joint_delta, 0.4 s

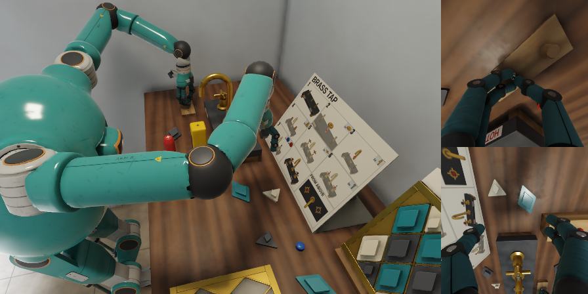R joints 109 44 -68 79 94 -98 -121, 557 -79 151, 0 0 -100, -100 -1 0, 104, tips 0 -61 146, 12 60 147, -12 60 147. L joints 104 102 -100 111 -82 66 75, 416 430 34, 0 0 -100, 70 72 0, 0, tips 0 8 145, 12 -10 147, -12 -3 145. Torso joints 424. Base. Camera 342 -656 692, 15 74 -65, 98 -21 -2

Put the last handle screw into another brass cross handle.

Rt500500500i500500500m500500499 L502502502501501504499500t500495498i500508497m500501500 B500500500
